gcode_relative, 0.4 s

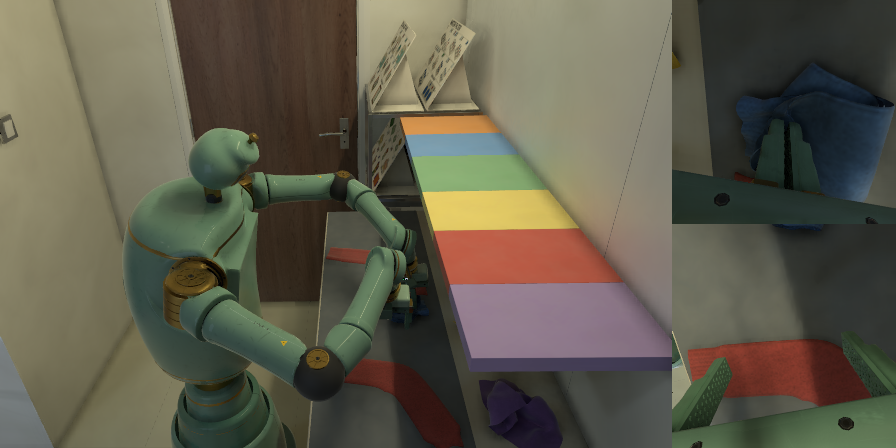R 479 -104 974, 2 25 -97, 100 -4 1, 100. L 573 84 882, 17 0 -98, -97 15 -17, 3. Base. Camera 401 -1029 1767, -3 87 -49, 100 1 -3

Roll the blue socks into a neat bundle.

T2 G91 G1 X0.1 Y1.2 Z34.5 A-0.5 B-2.9 C1.4 S10.0
